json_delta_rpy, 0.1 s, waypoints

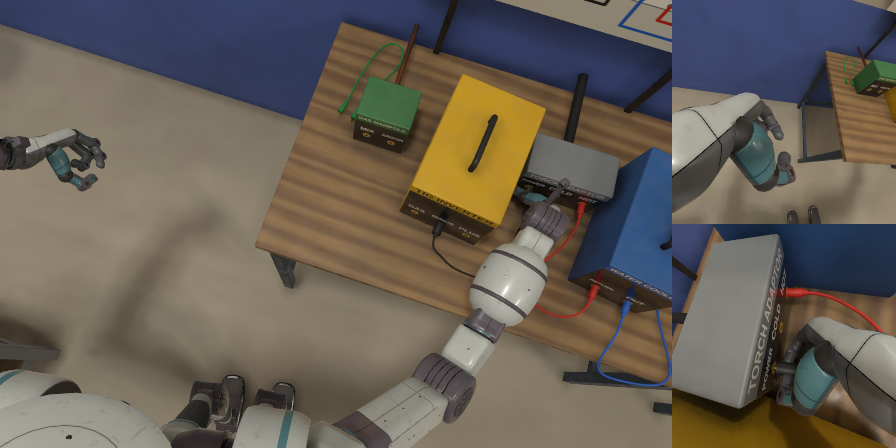R 734 -725 44, 67 36 -65, -14 -80 -58, 6, tips 20 40 131, 27 77 134, 9 56 78. L 539 321 272, -28 -61 -74, -91 -7 40, 13, tips 24 -35 133, 26 -82 135, 9 -55 93. Base. Camera 195 -239 1381, 27 1 -96, 14 -99 3

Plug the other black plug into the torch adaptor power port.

{"right": {"position": {"x": 7.6, "y": -1.8, "z": 0.9}, "rotation": {"roll": -0.3, "pitch": -0.3, "yaw": 0.9}, "grip": 0.00, "thumb": {"thumb_x": 5.9, "thumb_y": 17.5, "thumb_z": -6.9}, "index": {"index_x": 2.8, "index_y": -17.6, "index_z": -8.6}, "middle": {"middle_x": 0.0, "middle_y": 0.0, "middle_z": -0.1}}, "left": {"position": {"x": 2.2, "y": -1.1, "z": -0.6}, "rotation": {"roll": 0.1, "pitch": 0.1, "yaw": 0.0}}, "base": {"forward": 0.1, "left": -0.1, "turn_left": 0.0}}
